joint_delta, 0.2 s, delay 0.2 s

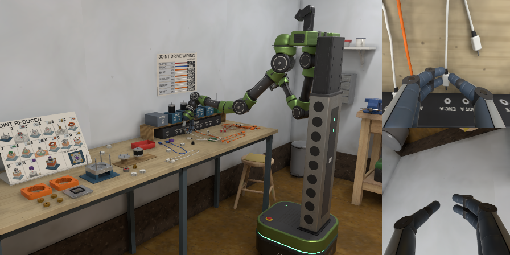R joints 23 3 138 -46 -80 -98, 492 -495 1092, 69 -41 -59, 34 91 -23, 23, tips 0 -20 145, 12 20 146, -12 20 146. L joints 10 35 65 -38 -87 -109, 674 399 855, 1 0 -100, 11 99 0, 6, tips 0 12 144, 12 -11 146, -12 -12 147. Torso joints 599. Base. Camera -833 2149 1443, 63 -74 -24, -76 -65 0

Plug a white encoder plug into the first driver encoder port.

R500500500500500500501t500500500i500500500m500500500 L503540431509547506494t500487494i500511496m500512495 B500500500
